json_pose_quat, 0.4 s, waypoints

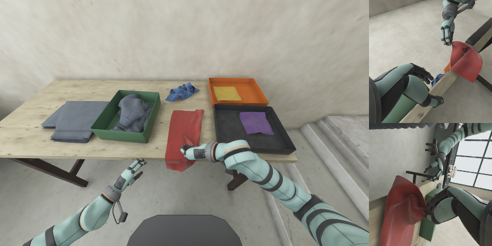R 406 -19 886, 72 20 -66, -27 96 0, 0, tips 12 34 102, 17 46 104, 3 47 104. L 355 181 803, 68 -40 -62, -53 32 -78, 43, tips 13 -11 105, 18 -68 105, 4 -67 105. Base. Head 0 40. Camera 163 0 1327, 65 0 -76, 0 -100 0
{"right": {"position": [0.406, -0.019, 0.886], "rotation": [0.407, -0.125, 0.903, 0.054], "gripper": 0.000, "thumb": [0.012, 0.034, 0.102], "index": [0.017, 0.046, 0.104], "middle": [0.003, 0.047, 0.104]}, "left": {"position": [0.355, 0.181, 0.803], "rotation": [0.217, -0.444, 0.782, -0.378], "gripper": 0.043, "thumb": [0.013, -0.011, 0.105], "index": [0.018, -0.068, 0.105], "middle": [0.004, -0.067, 0.105]}, "base": [0.000, 0.000, 0.000], "head": [0.000, 0.699]}

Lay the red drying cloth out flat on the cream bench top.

{"right": {"position": [0.411, -0.045, 0.888], "rotation": [0.377, 0.063, 0.911, 0.155], "thumb": [0.013, 0.039, 0.101], "index": [0.017, 0.042, 0.102], "middle": [0.003, 0.046, 0.104]}, "left": {"gripper": 0.044}}
